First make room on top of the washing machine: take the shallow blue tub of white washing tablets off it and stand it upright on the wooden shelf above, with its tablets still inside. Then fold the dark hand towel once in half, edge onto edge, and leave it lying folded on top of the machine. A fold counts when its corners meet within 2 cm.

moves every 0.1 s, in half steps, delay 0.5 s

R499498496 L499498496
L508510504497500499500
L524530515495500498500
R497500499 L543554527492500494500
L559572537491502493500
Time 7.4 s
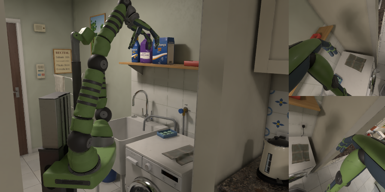C511 R500490575500600500600500494118t515472641i523610644m506610644e442514536 L491490646500600500400500506118t515527641i523390644m506390644e415513654

L568584544488502489500
L574590548486500490500
L572592549486498490500
L570592548486496490500
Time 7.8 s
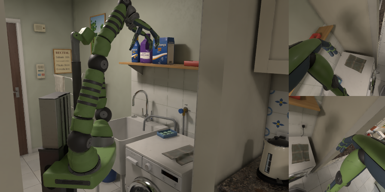C511 R500490575500600500600500494118t515472641i523610644m506610644e442514536 L495495649501600497400502506118t515527641i523390644m506390644e411514655

L567594547485492488500
L565596547485490488500
L563598548486488490500
L559600549486486490500
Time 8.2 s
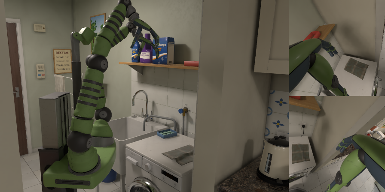C511 R500490575500600500600500494118t515472641i523610644m506610644e442514536 L509512657507599489401508507118t515527641i523390644m506390644e406516657

L558602550486482490500
L554602551486478490500
L549604549486474490500
L544606548484472491500
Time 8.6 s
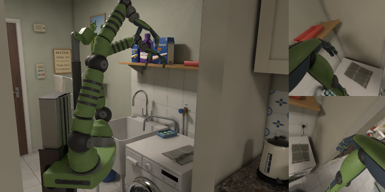C511 R500490575500600500600500494118t515472641i523610644m506610644e442514536 L524532667515597479401515499118t515527641i523390644m506390644e405517659

L537610544484468491500
L530612543484464491500
L519614536485462493500
L509610531485460493500
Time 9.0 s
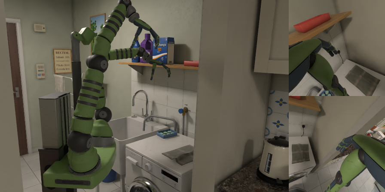C511 R500490575500600500600500494118t515472641i523610644m506610644e442514536 L534549676523593473403520485118t515527641i523390644m506390644e406517661

L500604525485458493500
L493600523487458494500
L490594520487458494500
L487590517490458495500
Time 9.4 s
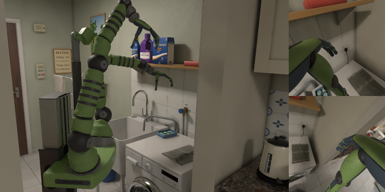C511 R500490575500600500600500494118t515472641i523610644m506610644e442514536 L540570684534589469410522462118t515527641i523390644m506390644e409517662

L488586519490456495500
L493584522490456495500
L500580530490456495500
L509578537492458494500
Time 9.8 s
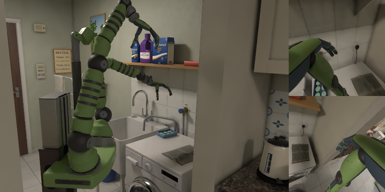C511 R500490575500600500600500494118t515472641i523610644m506610644e442514536 L541590689546584471424520438118t515527641i523390644m506390644e410516662

L514574542492458494500
L521572541494456494500
L518570540494456494500
L514570535494456494500
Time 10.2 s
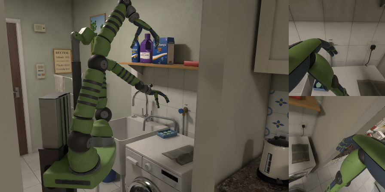C511 R500490575500600500600500494118t515472641i523610644m506610644e442514536 L540606694556580480446517418118t515527641i523390644m506390644e418515661

L505568528494456494500
L501564521495456493500
L494564515495456493500
L494562513495456493500
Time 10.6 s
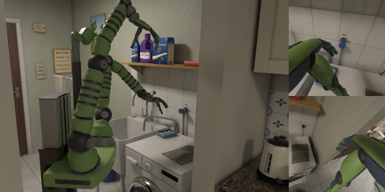C511 R500490575500600500600500494118t515472641i523610644m506610644e442514536 L544619703563577492471514405118t515527641i523390644m506390644e434516666

L491562511495456491500
L490560514495458491500e586534504
L489560518495458491500
L489556523497456491500
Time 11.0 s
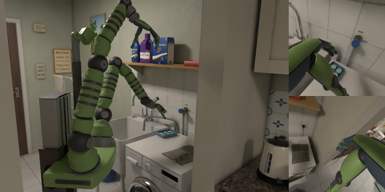C511 R500490575500600500600500494118t515472641i523610644m506610644e442514536 L545634709567574510503510401118t515527641i523390644m506390644e450520670

L486556528497456491500
L485556531499456490500
L486556532498458488500
L486554532498458488500
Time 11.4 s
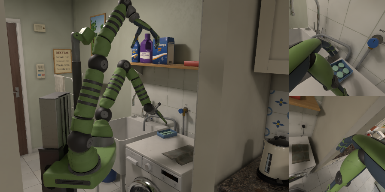C511 R500490575500600500600500494118t515472641i523610644m506610644e442514536 L544645714566571525531505405118t515527641i523390644m506390644e465526672

L486548528497464491500
L489536523497470492500
L494522513499482496500
L498508505499490498500
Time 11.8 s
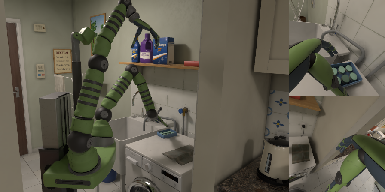C511 R500490575500600500600500494118t515472641i523610644m506610644e442514536 L541655720562567540554501416118t515527641i523390644m506390644e479535673

hold
L497498499
hold
hold
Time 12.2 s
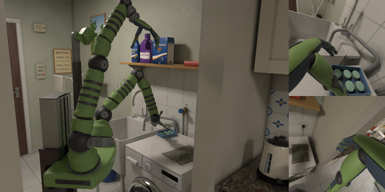C511 R500490575500600500600500494118t515472641i523610644m506610644e442514536 L539663725556565552570497428118t515527641i523390644m506390644e487542675

hold
hold
L497494497
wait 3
L513510506
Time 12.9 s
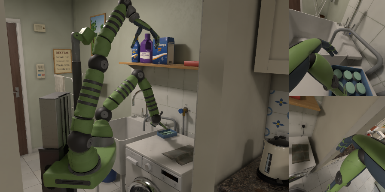C511 R500490575500600500600500494118t515472641i523610644m506610644e442514536 L539663726555565552570497429118t515527641i523390644m506390644e488542675

L529524517
L546540528
L551544531
L543542525
L531536517
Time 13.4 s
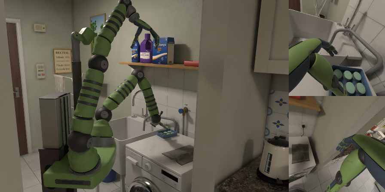C511 R500490575500600500600500494118t515472641i523610644m506610644e442514536 L539663725556565552570497429118t515528641i523390644m506390644e488543675

L518532511
L511528509
L506528506
L506524504
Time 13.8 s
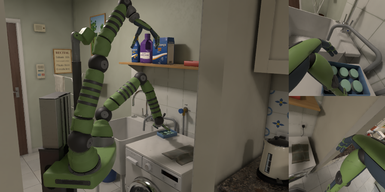C511 R501490575500600500600500494118t515472641i523610644m506610644e442514536 L548670731555565552570497429118t515527641i523390644m506390644e496551676

L503516501
hold
hold
Lt500498501i500503500m500503500
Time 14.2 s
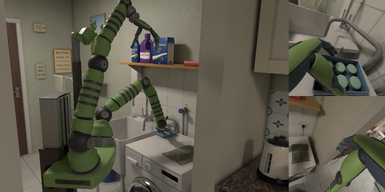C511 R500490575500600500600500494118t515472641i523610644m506610644e442514536 L552677733555565552570497429118t515527641i523390644m506390644e500557677

Lt500496502i500505500m500505500
Li500505500m500505500
Lt500495501i500505500m500505500
Lt500499500i500505500m500501500
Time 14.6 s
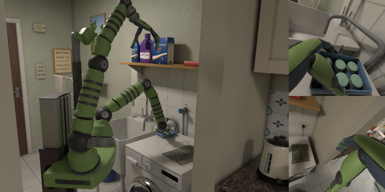C511 R500490575500600500600500494118t515472641i523610644m506610644e442514536 L552680734555565552570497429118t515527641i523390644m506390644e501559678

Li500505500
Lt500484505i500502500m500502500
Lt500477507i500506501m500504500
Lt500471508i499511501m500507500
Li499516502m500511501
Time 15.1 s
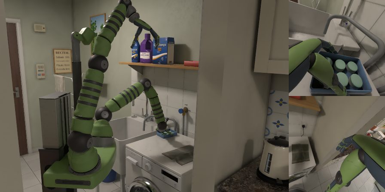C511 R500490575500600500600500494118t515472641i523610644m506610644e442514536 L553680734556565552570497429116t515526641i523396644m506394644e501559678

Lt499477506i499517502m500513501
Lt499479505
hold
hold
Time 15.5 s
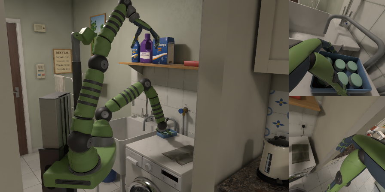C511 R500490575500600500600500494118t515472641i523610644m506610644e442514536 L553680734556565552570496429113t516520643i523394643m506391643e501559678

L499486498
L499470498
L499444498
L497422497
L493402492
L487388486
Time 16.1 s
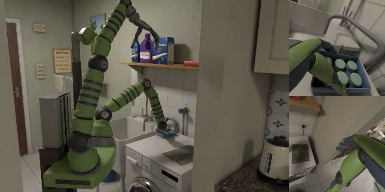C511 R500490575500600500600500494118t515472641i523610644m506610644e442514536 L552680734556565552570496429111t516519644i523395644m506392644e501559678

L480382473
L470380462t503479505
L464382451
L461384448500498500500
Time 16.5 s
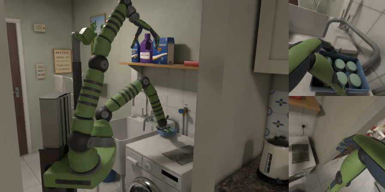C511 R500490575500600500600500494118t515472641i523610644m506610644e442514536 L552670734555565552570497429110t514519644i523395644m506392644e494550676

L461386448
L461386448
L459386449
L459384449
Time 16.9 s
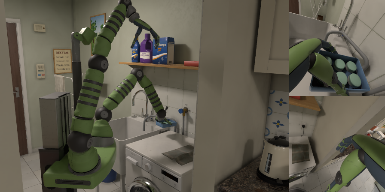C511 R500490575500600500600500494118t515472641i523610644m506610644e442514536 L549648728556565552570497429110t514519644i523395644m506392644e480534672

L459384449
L461384448502498499500
L461386448
L461386448
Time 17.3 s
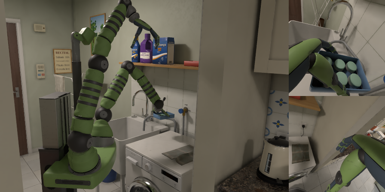C511 R500490575500600500600500494118t515472641i523610644m506610644e442514536 L541627719555565552571497429109t515518644i523396644m506392644e461522667

L461384450
L463384447t502481504i499516501
L464382451
L468380456500498500500
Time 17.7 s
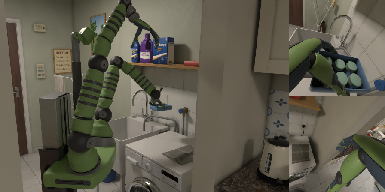C511 R500490575500600500600500494118t515472641i523610644m506610644e442514536 L533604708555565553571497430109t515518644i523396644m506392644e442516665

L472376463
L478374467
L483372474
L489370481
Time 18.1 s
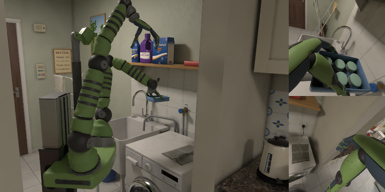C511 R500490575500600500600500494118t515472641i523610644m506610644e442514536 L527585700555565553571497430109t515518644i523396644m506393644e426515664

L494370487501498497500
L497370492
L501370497
L506370500500498500500
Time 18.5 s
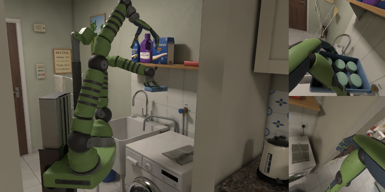C511 R500490575500600500600500494118t515472641i523610644m506610644e442514536 L522562694554565553572497431108t515518644i523396644m506393644e418516663

L512370504
L520378510502498499500
L541402526
L561432540
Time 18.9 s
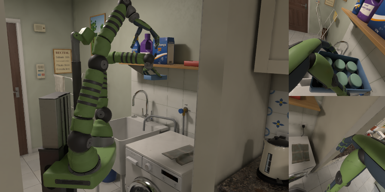C511 R500490575500600500600500494118t515472641i523610644m506610644e442514536 L521538692554565553573496431109t515518644i523396644m506393644e419515663

L575466552
L581488557t500481504i499516501
L582500558
L582502558
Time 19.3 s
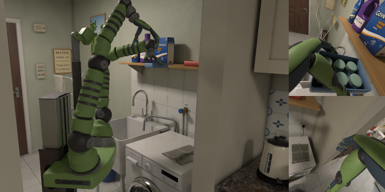C511 R500490575500600500600500494118t515472641i523610644m506610644e442514536 L525513695553566554573496432109t515518644i523396644m506393644e429514662

L581502557
L581502557
L580502555
L576504554
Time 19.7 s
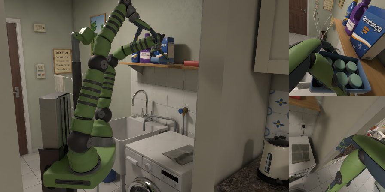C511 R500490575500600500600500494118t515472641i523610644m506610644e442514536 L539510704553566554574497432109t515519644i523397644m506393644e445515660

L564506543
L550508534t502481505
L536512525
L528514520
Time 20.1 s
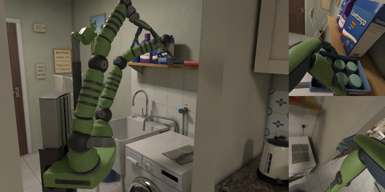C511 R500490575500600500600500494118t515472641i523610644m506610644e442514536 L555511715553565554574497432109t514519644i523397644m506394644e463520660

L517508511
L505502502
hold
hold
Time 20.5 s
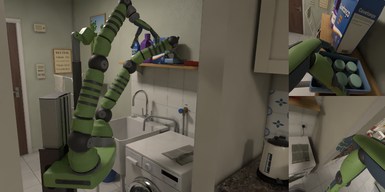C511 R501490575500600500600500494118t515472641i523610644m506610644e442514536 L567513724553565554573497432110t514520644i523397644m506394644e477527659

hold
hold
L496496495
hold
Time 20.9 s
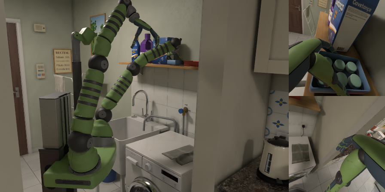C511 R500490575500600500600500494118t515472641i523610644m506610644e442514536 L570515727553565554573497432111t514521643i523397644m506394644e480529660

Lt503479505
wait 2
L497498497
L495504498
L495508498
L495508498
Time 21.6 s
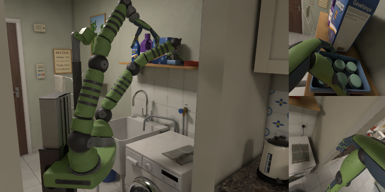C511 R500490575500600500600500494118t515472641i523610644m506610644e442514536 L570515726553565554573497432110t515520644i523397644m506394644e479528660

L497508497
L497510497
L497510497
L497494497
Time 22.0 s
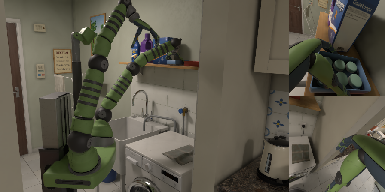C511 R500490575500600500600500494118t515472641i523610644m506610644e442514536 L570516726553565554573497432109t516519644i523397644m506394644e478528660

Lt499480505
hold
hold
hold
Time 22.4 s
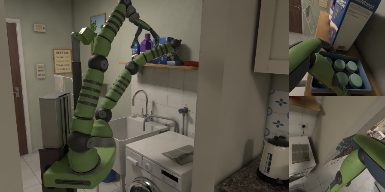C511 R500490575500600500600500494118t515472641i523610644m506610644e442514536 L570517726553564555573497432109t517519644i524397644m507394644e476527661

hold
L497498497t500489503i499508501m500505500
Lt500499500i500501500m500501500
Lt500500498i500499500m500499500
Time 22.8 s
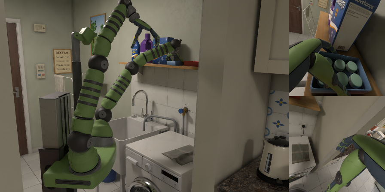C511 R501490575500600500600500494118t515472641i523610644m506610644e442514536 L570517726553565554573497432110t515521643i523397644m506394644e477527660

Lt500501497i500498500m500498500
Lt501502498i500497500m500497500
Lt501503499i500497500
Lt500507499i500495500m500498500
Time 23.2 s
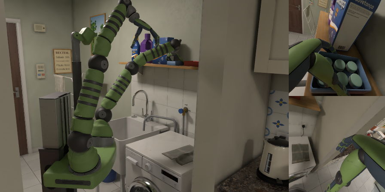C511 R500490575500600500600500494118t515472641i523610644m506610644e442514536 L570517726553565555573497432111t515521643i523397644m506394644e477527660

hold
Lt500503500
hold
hold
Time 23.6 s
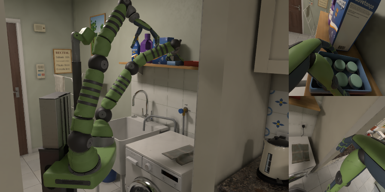C511 R500490575500600500600500494118t515472641i523610644m506610644e442514536 L570517726553565554573497432118t516526641i523391644m506390644e477527660

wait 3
L492490494
L480474486
L461460473
L443456458
